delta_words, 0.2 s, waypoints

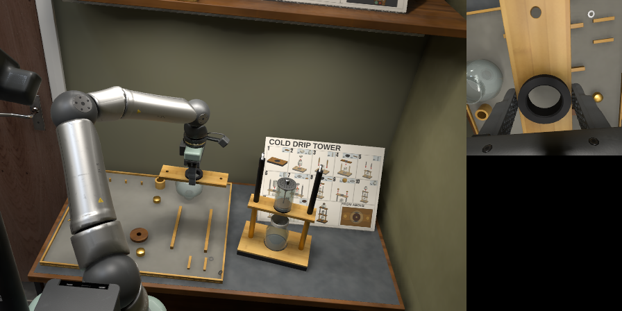R -48 884 1105, 0 100 0, -11 0 -99, 59. Base. Camera 1910, 5 59 81, 100 -8 0

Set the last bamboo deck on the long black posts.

R right 4 up 46 near 6 cw 2 close 10 B500500500
